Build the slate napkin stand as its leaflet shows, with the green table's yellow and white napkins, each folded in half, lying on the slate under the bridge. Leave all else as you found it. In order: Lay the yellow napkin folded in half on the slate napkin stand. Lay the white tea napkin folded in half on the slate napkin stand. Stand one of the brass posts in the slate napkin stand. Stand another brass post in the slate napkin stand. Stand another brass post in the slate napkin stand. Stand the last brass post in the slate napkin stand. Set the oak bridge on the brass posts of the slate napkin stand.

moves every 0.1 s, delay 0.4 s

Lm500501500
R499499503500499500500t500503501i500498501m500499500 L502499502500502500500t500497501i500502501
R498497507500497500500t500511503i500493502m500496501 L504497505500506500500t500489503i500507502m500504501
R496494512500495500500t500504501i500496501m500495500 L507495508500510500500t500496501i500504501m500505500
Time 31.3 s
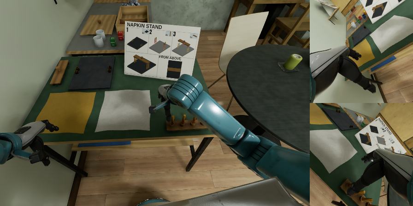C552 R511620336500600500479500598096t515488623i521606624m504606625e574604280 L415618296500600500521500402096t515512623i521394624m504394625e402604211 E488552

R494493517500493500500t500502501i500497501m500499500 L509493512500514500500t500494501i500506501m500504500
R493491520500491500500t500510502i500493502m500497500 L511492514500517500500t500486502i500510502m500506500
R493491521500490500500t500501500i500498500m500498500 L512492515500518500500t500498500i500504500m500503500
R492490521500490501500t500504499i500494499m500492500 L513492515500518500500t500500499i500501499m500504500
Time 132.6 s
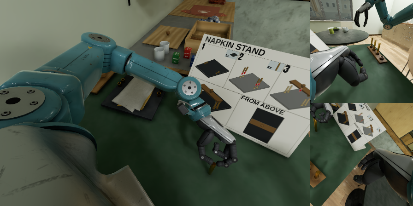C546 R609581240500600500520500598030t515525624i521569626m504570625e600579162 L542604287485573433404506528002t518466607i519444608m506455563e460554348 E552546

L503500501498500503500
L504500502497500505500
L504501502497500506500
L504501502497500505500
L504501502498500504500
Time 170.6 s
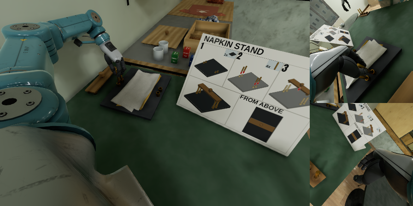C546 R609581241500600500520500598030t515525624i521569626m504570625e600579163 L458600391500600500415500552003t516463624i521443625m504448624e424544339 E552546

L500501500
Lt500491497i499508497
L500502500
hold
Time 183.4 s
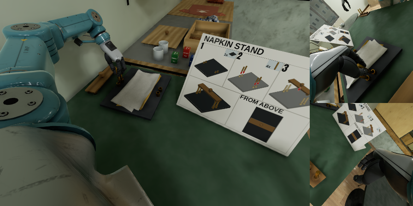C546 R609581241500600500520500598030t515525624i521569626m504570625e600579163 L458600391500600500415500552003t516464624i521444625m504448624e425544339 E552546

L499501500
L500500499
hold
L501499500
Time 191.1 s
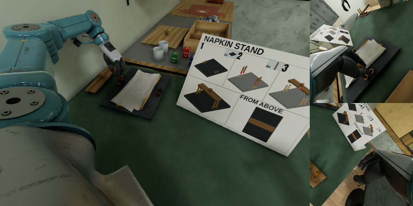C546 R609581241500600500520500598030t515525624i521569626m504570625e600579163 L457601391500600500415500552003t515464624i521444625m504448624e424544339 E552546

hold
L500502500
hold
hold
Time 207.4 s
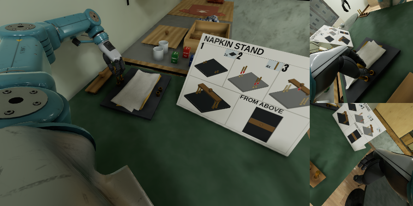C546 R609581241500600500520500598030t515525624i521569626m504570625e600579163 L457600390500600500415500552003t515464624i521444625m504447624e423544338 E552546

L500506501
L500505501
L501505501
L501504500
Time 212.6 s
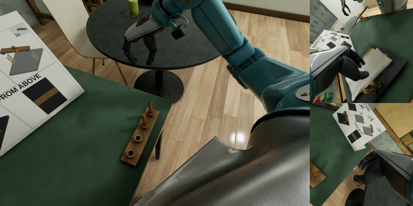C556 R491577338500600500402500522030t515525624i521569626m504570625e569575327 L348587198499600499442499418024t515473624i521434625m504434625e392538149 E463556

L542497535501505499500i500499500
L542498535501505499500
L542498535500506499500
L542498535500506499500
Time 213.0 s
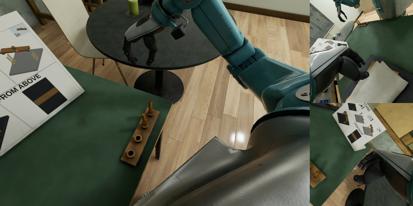C556 R491577338500600500402500522030t515525624i521569626m504570625e569575327 L366586213499600499435499424025t515473624i521434625m504433625e394536145 E463556

L542498535501506500500
L542497535501506500500
L542497534501505499500
L543498534501505499500e485504530
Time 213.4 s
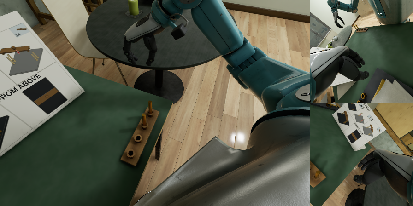C556 R491577338500600500402500522030t515525624i521569626m504570625e569575327 L384584228500600499429499429025t515473624i521433625m504433625e392537148 E463556

L543499533501505500500
L543499533500504500500
L544500532500503499500
L545500531501502499500
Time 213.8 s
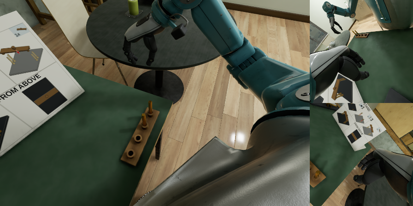C556 R491577338500600500402500522030t515525624i521569626m504570625e569575327 L402583242500600500424500435025t515473624i521433625m504433625e387540158 E463556

L545501530501502500500
L545502529
L546502529e500501551
L545501530501501499500e504499553
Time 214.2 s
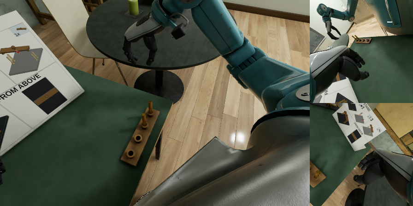C556 R491577338500600500402500522030t515525624i521569626m504570625e569575327 L420583256500600499420499440025t515473624i521433625m504433625e381542174 E463556

L545501530
L545502530
L545502530501501500500
L545502529
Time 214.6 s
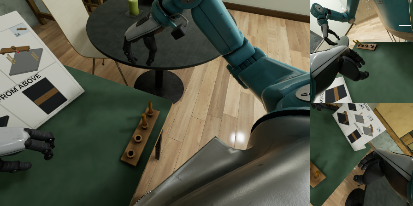C556 R491577338500600500402500522030t515525624i521569626m504570625e569575327 L440584269499600500419499441025t515473624i521433625m504433625e379544196 E463556

L545502529501501500500e525498550
L545501530e529497548
L545501530500501499500e533498545
L544501529500501499500
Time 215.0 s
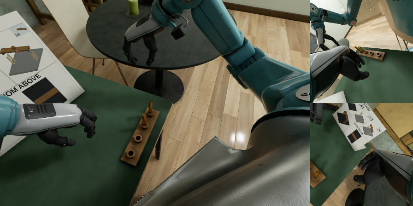C556 R491577338500600500402500522030t515525624i521569626m504570625e569575327 L459585282500600500418500443025t515473624i521433625m504433625e384544219 E463556

L541502528501501500500
L532505522
L522508514
L512507507
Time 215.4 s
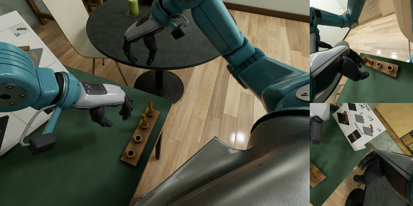C556 R491577338500600500402500522030t515525624i521569626m504570625e569575327 L479585294500600499417500444025t515473624i521433625m504433625e397543240 E463556

hold
hold
hold
hold
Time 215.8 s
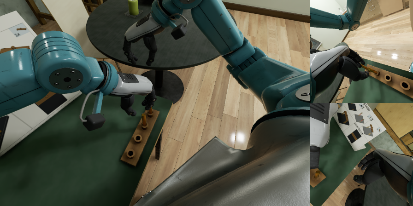C556 R491577338500600500402500522030t515525624i521569626m504570625e569575327 L491588302500600500417500444025t515473624i521433625m504433625e409544252 E463556

L500509498
L500518496t500499500
L500523497t500495499i500503499m501501500
L500524499t500498500i500502500
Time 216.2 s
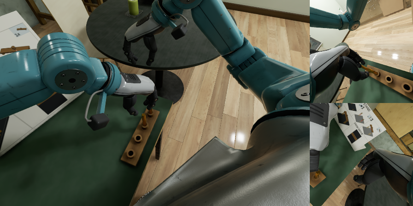C556 R491577338500600500402500522030t515525624i521569626m504570625e569575327 L492588302500600500417500444025t515473624i521433625m504433625e410545252 E463556

L500523500t500497499
L500519500500501500500t500495499i500503500m500501500
L500511500t499500500i499500500m499500500e500503499
Lt500497500i500502500m500501500
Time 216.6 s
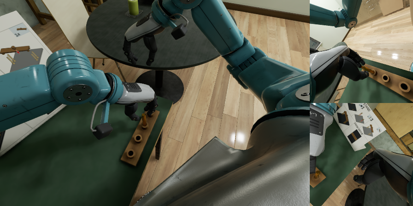C556 R491577338500600500402500522030t515525624i521569626m504570625e569575327 L492595301500600500417500444022t515471624i521434625m504433625e410548252 E463556

Lt500503501i500499500
Lt500500501i500502500m500502500
L500500500t500497500i500504500m500504500
hold
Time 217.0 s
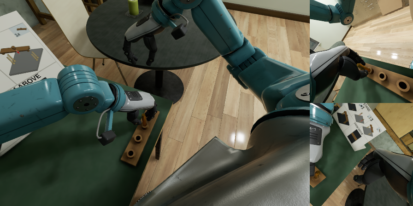C556 R491577338500600500402500522030t515525624i521569626m504570625e569575327 L492602301500600500416500445018t515468624i521436625m504434625e410553251 E463556

Lt500495500i500504500m500504500
Li500505500m500504500
Lt500497500m500504500
Lt500501500i500499500m500504500
Li500499500m500504501
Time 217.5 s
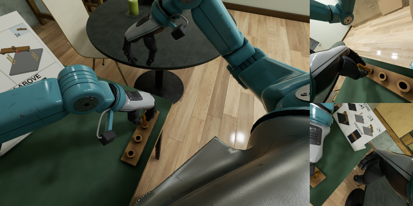C556 R491577338500600500402500522030t515525624i521569626m504570625e569575327 L492602301500600500416500445013t515467624i521439625m504438625e410552251 E463556

Lm500504501
Lm500505500
Lt500497499i500503499m500501499
Lt501493498i500505498m500501498
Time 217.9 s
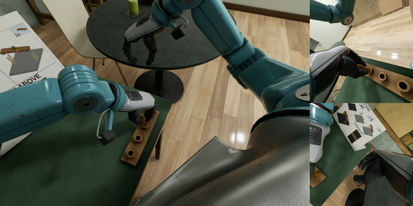C556 R491577338500600500402500522030t515525624i521569626m504570625e569575327 L492602301500600500416500445008t515465625i521442626m504442625e410552251 E463556

hold
hold
Lt500494499i499505499m500501500
Lt500493499
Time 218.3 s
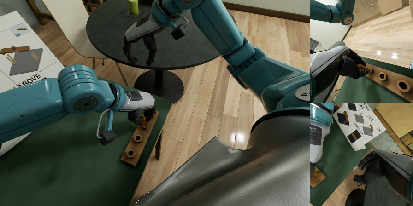C556 R491577338500600500402500522030t515525624i521569626m504570625e569575327 L492602301500600500416500445007t515466624i521441626m504447626e410552251 E463556

Lt501493498i499506498
Li500507498m500502499
Lt501493498m500503499
Lt501492498
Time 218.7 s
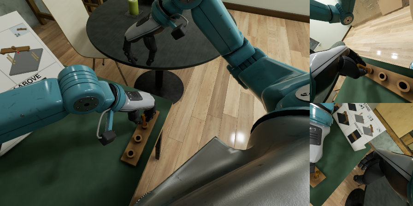C556 R491577338500600500402500522030t515525624i521569626m504570625e569575327 L492602301500600500416500445004t515463624i521442625m504447624e410552251 E463556

hold
Lm500501500 E501500
E514498
E537496
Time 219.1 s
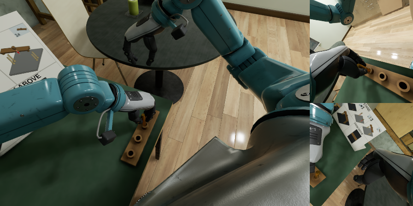C556 R491577338500600500402500522030t515525624i521569626m504570625e569575327 L492602301500600500416500445003t515463624i522442626m504447624e410552251 E463556

E567492
E597489
E623487
E642485
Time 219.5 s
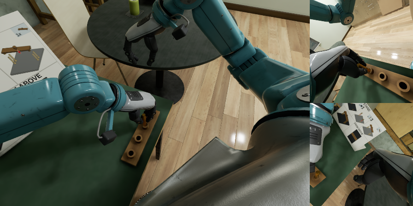C556 R492577338500600500403500524030t515525624i521569626m504570625e570575326 L493602301500600500416500446003t515463624i522442626m504448625e410552252 E464555

E654483
E657483
E651483
E637485
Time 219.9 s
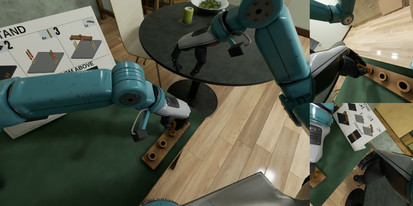C553 R533578333500600500418500558030t515525624i521569626m504570625e601576294 L520603299500600500402500481003t515463624i522442626m504448625e425553283 E485553

Lt502492497i499508497 E615487
E587491
E554494
hold
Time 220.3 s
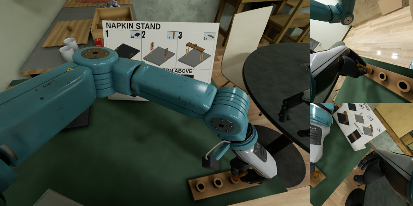C549 R592580289500600500473500596030t515525624i521569626m504570625e619578215 L560605270500600500412500547003t515463624i522442626m504448625e476555318 E525549

hold
hold
hold
hold
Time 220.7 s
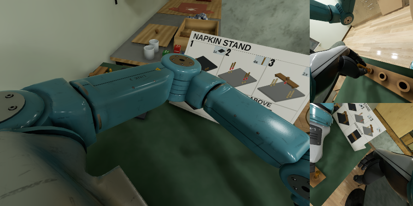C546 R609581245500600500516500599030t515525624i521569626m504570625e602579166 L572606241500600500440500580003t515463624i522443625m504448625e517556320 E549546

hold
L500489500
L499479502500499500500
L495474510500498500500
L490477521500496500500t502491497
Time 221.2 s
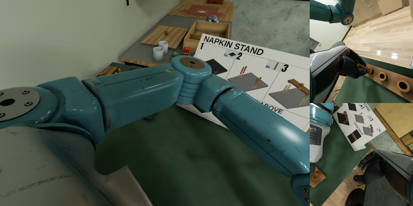C546 R609581241500600500520500598030t515525624i521569626m504570625e600579163 L572606239500600500443500582003t515463624i522443625m504448625e520556319 E552546

L485483535499493500500t502490497i499508497
L480490545500491500500
L477493550500490501500e458493535
L477494550500490501500i499509497e455492532
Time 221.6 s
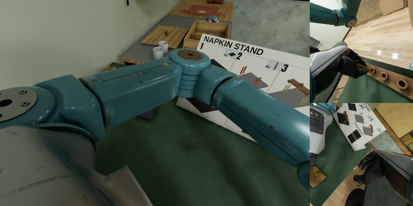C546 R609581241500600500520500598030t515525624i521569626m504570625e600579163 L571597242500600500441500581003t515463624i522443625m504448625e519552321 E552546

L477494550500489501500e452494529
L478494550500489501500e450495525
L478494550500490500500e449495520
L477494550501490500500
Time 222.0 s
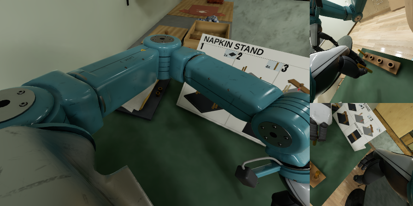C546 R609581241500600501520499598030t515525624i521569626m504570625e600579163 L562593260500600500431501572002t515463624i522442625m504448625e505549334 E552546

L477494550501490501500
L478494550500490501500
L478494550500490501500
L478495550500490501500
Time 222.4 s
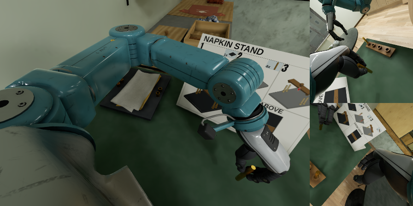C546 R609580241500600500520499598030t515525624i521569626m504570625e600579163 L553590282501600499420501560002t515463624i521443626m504448625e484547345 E552546

L477496550500490500500
L477497550500490500500
L477498550501490501500e463494492
L478500550501491501500e467494491
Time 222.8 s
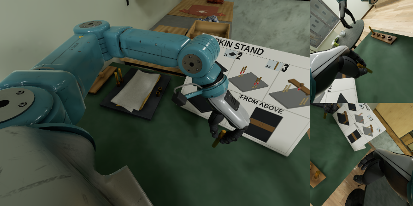C546 R609580241500600501520499598030t515525624i521569626m504570625e600579163 L543588303500600499412500548002t515462624i521443626m504448625e461546349 E552546

L478502550500491500500
L477504550500491500500
L478504551501491500500
L478504550501491501500
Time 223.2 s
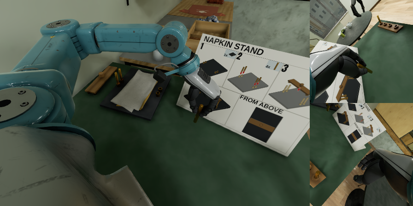C546 R609581241500600500520499598030t515525624i521569626m504570625e600579163 L533587325500600500406500535002t515462624i521443626m504448625e443545347 E552546

L477504550500491501500
L477504550500491500500
L477504550500491500500
L478505548501491500500
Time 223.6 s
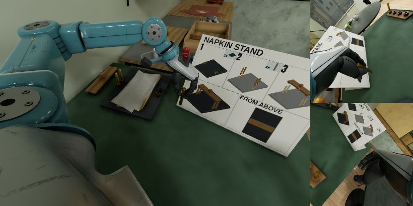C546 R609581241500600500520500598030t515525624i521569626m504570625e600579162 L524589346500600500402501522002t515462624i521443626m504448625e431544343 E552546

L479507544501492501500
L482508537501494501500
L489513522500497500500m500502499
L496516509
